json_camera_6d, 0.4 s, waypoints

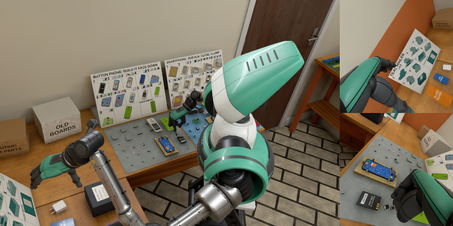R 30 92 1803, -12 84 53, -93 9 -36, 0, tips 21 44 80, 18 48 125, 6 43 75, -10 40 66, -22 39 59. L -326 201 960, -11 76 64, 99 14 0, 96, tips 15 12 123, 21 -106 124, 4 -106 125, -13 -107 122, -28 -104 102. Base. Camera 2098, 11 -76 -64
{"right": {"position": [0.030, 0.092, 1.803], "rotation": [0.350, 0.531, -0.771, -0.929, 0.092, -0.359], "gripper": 0.000, "thumb": [0.021, 0.044, 0.080], "index": [0.018, 0.048, 0.125], "middle": [0.006, 0.043, 0.075], "ring": [-0.010, 0.040, 0.066], "little": [-0.022, 0.039, 0.059]}, "left": {"position": [-0.326, 0.201, 0.960], "rotation": [0.085, -0.639, 0.764, 0.991, 0.135, 0.003], "gripper": 0.096, "thumb": [0.015, 0.012, 0.123], "index": [0.021, -0.106, 0.124], "middle": [0.004, -0.106, 0.125], "ring": [-0.013, -0.107, 0.122], "little": [-0.028, -0.104, 0.102]}, "base": [0.000, 0.000, 0.000]}

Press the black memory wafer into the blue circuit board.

{"right": {"position": [0.034, 0.091, 1.804], "rotation": [0.493, 0.505, -0.708, -0.869, 0.246, -0.430], "gripper": 0.000, "thumb": [0.022, 0.044, 0.080], "index": [0.018, 0.048, 0.125], "middle": [0.006, 0.043, 0.075], "ring": [-0.010, 0.040, 0.067], "little": [-0.022, 0.039, 0.060]}, "left": {"position": [-0.326, 0.201, 0.960], "rotation": [0.085, -0.639, 0.764, 0.991, 0.135, 0.003], "gripper": 0.096, "thumb": [0.015, 0.012, 0.123], "index": [0.021, -0.106, 0.124], "middle": [0.004, -0.106, 0.125], "ring": [-0.013, -0.107, 0.122], "little": [-0.028, -0.104, 0.102]}, "base": [0.000, 0.000, 0.000]}
